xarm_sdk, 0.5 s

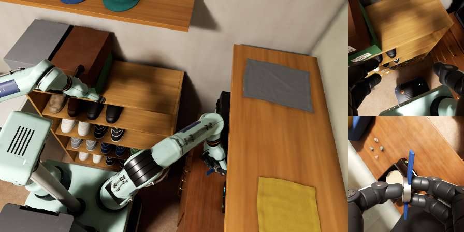R 211 -640 302, -30 -31 -90, 64 64 -43, 5, tips 0 -15 158, 15 13 159, -15 13 160. L 348 -36 542, 47 -16 -87, -34 -94 0, 93, tips 0 58 177, 15 -57 178, -15 -57 178. Camera -247 -434 1398, 54 3 -84, 16 -98 7
right.set_servo_cartesian([211.0, -640.3, 302.3, -154.3, 0.1, 135.1])
right.set_gripper_position(30)
right.move_thumb(0.0, -14.7, 158.2)
right.move_index(15.2, 13.2, 159.0)
right.move_middle(-15.2, 13.1, 159.7)
left.set_servo_cartesian([347.5, -36.1, 541.9, -179.8, -29.8, -19.8])
left.set_gripper_position(520)
left.move_thumb(0.0, 58.3, 177.1)
left.move_index(15.2, -57.3, 178.2)
left.move_middle(-15.2, -57.3, 178.2)

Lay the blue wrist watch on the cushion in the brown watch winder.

right.set_servo_cartesian([211.0, -640.6, 298.9, -154.2, 0.0, 135.0])
right.set_gripper_position(0)
right.move_thumb(0.0, -7.3, 154.0)
right.move_index(15.2, 8.0, 156.8)
right.move_middle(-15.2, 8.1, 158.0)
left.set_servo_cartesian([348.0, -35.9, 537.7, -179.9, -30.0, -20.2])
left.set_gripper_position(485)
left.move_thumb(0.0, 56.9, 176.4)
left.move_index(15.2, -55.1, 178.2)
left.move_middle(-15.2, -55.1, 178.2)
